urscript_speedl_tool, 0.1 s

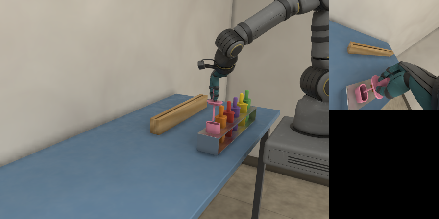R 171 255 940, -1 100 1, 1 -1 100, 9, tips 13 28 104, 20 49 105, 5 50 105. Base. Camera 452, 0 30 95, 100 -1 0

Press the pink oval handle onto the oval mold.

speedl(in_tool([0.000, -0.005, 0.084, 0.00, 0.00, 0.00]), a=5)
rq_move(255)
set_thumb([0.000, 0.000, 0.000])
set_index([0.000, 0.000, 0.000])
set_middle([0.000, 0.000, 0.000])
set_base([0.000, 0.000, 0.00])
